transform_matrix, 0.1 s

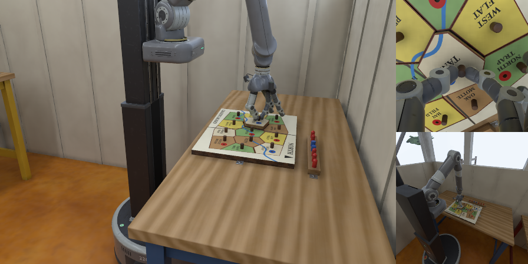R 466 -64 59, 2 1 -100, 67 74 2, 7, tips 0 -17 175, 30 95 176, 0 13 178, -30 101 174. Base. Camera 586 -1352 517, -27 88 -39, 96 29 1
matrix: -0.739 0.674 0.017 0.466 0.674 0.739 0.005 -0.064 -0.009 0.016 -1.000 0.059; gripper: 0.007; thumb: 0.000 -0.017 0.175; index: 0.030 0.095 0.176; middle: 0.000 0.013 0.178; ring: -0.030 0.101 0.174
base: 0.000 0.000 0.000

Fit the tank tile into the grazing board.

matrix: -0.738 0.674 0.017 0.465 0.674 0.738 0.005 -0.065 -0.009 0.015 -1.000 0.058; gripper: 0.000; thumb: 0.000 -0.006 0.171; middle: 0.000 -0.004 0.171; ring: -0.030 0.108 0.170
